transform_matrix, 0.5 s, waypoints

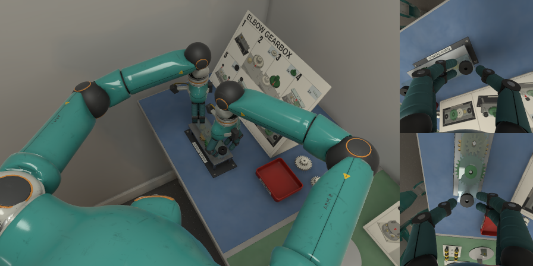R 463 -30 109, 0 2 -100, 86 -51 -1, 35, tips 0 -26 145, 12 26 146, -12 26 146. L 566 89 108, -1 0 -100, 93 37 0, 35, tips 0 26 145, 12 -25 146, -12 -26 146. Base. Camera -32 -160 895, 54 22 -81, 37 -93 -1
right matrix: 0.514 0.858 0.000 0.463 0.858 -0.514 0.021 -0.030 0.018 -0.010 -1.000 0.109; gripper: 0.035; thumb: 0.000 -0.026 0.145; index: 0.012 0.026 0.146; middle: -0.012 0.026 0.146
left matrix: -0.373 0.928 -0.006 0.566 0.928 0.373 0.003 0.089 0.005 -0.004 -1.000 0.108; gripper: 0.035; thumb: 0.000 0.026 0.145; index: 0.012 -0.025 0.146; middle: -0.012 -0.026 0.146
base: 0.000 0.000 0.000

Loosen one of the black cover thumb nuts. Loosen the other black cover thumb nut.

right matrix: 0.999 -0.036 -0.001 0.464 -0.036 -0.999 0.023 -0.029 -0.002 -0.022 -1.000 0.109
left matrix: 0.633 0.774 -0.009 0.566 0.774 -0.633 0.007 0.087 -0.001 -0.012 -1.000 0.108
